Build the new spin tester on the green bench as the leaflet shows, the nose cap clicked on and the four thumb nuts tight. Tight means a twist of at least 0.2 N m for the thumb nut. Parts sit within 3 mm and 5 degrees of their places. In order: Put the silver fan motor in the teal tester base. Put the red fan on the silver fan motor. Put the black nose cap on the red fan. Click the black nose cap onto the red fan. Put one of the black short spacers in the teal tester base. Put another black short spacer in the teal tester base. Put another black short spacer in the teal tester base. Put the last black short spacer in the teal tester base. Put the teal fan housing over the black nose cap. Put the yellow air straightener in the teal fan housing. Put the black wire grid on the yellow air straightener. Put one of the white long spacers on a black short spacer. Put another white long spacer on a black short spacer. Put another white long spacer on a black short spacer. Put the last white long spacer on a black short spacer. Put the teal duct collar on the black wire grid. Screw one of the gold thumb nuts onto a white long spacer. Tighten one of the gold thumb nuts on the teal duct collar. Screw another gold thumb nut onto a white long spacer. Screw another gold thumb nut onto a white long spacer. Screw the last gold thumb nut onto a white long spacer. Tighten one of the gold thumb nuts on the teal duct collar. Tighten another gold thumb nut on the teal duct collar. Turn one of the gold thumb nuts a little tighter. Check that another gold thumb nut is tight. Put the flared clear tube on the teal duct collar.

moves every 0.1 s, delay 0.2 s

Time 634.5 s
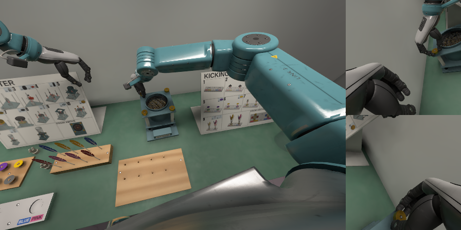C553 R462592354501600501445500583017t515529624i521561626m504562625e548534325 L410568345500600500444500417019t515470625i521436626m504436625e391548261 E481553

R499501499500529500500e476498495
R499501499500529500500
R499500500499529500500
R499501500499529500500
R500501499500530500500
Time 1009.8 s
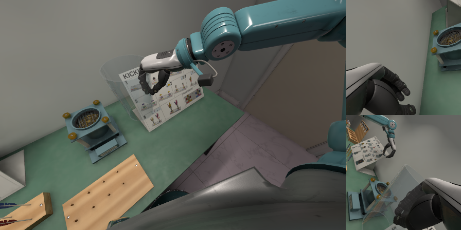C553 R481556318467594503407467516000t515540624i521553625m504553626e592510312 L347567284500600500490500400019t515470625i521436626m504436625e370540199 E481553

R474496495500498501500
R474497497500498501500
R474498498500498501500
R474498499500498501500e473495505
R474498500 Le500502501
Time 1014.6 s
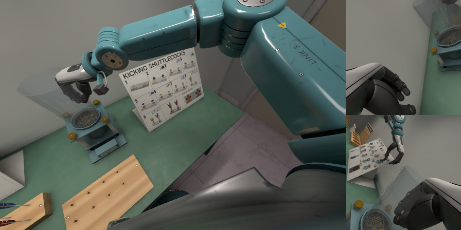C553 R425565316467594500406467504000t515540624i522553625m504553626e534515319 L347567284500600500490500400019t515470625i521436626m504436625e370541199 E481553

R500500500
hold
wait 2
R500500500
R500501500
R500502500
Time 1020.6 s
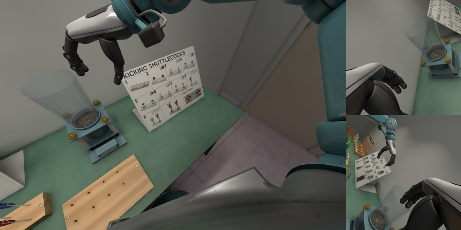C553 R458536308467594500406467504060t515509625i521584625m504584626e568500316 L361550267500600500490500400060t515491625i521416626m504416625e377520178 E481553

done
